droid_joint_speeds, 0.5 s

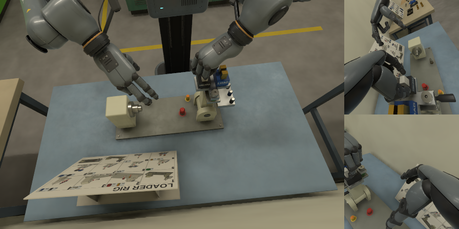R joints 91 81 -76 88 -59 57 -169, 596 -152 347, -13 35 -93, 94 34 0, 96, tips 17 -13 122, 29 106 123, 6 106 124, -13 40 66. L joints 79 60 -50 105 107 -71 -3, 553 36 314, -8 -6 -100, -38 92 -3, 19, tips 17 -22 123, 26 -71 124, 6 -44 75, -13 -40 66. Torso joints 557. Base. Camera 882 -75 752, -40 -1 -92, 10 99 -5

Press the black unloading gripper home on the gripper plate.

[0.00, 0.00, 0.00, 0.00, 0.00, 0.00, 0.00, 0.29, 0.000, 0.030, 0.004, -0.004, -0.035, 0.001, 0.000, -0.027, 0.000, 0.000, 0.000, 0.000, 0.06, -0.01, 0.04, -0.05, 0.04, -0.07, 0.01, 0.80, 0.000, 0.000, 0.000, 0.000, 0.000, 0.000, 0.000, 0.000, 0.000, 0.000, 0.000, 0.000, 0.000, 0.000, 0.000, 0.000]
